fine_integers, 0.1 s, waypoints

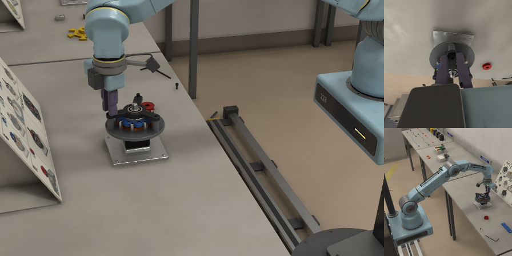R 730 44 118, 0 0 -100, 33 -94 0, 15. Base. Camera 921 1213 743, -26 -83 -49, -96 29 2
73006,4375,11805,30971,5255,-55,1471,0,0,0

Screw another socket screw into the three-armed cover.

72605,4075,11820,28110,14065,-24,1471,-2,21,0
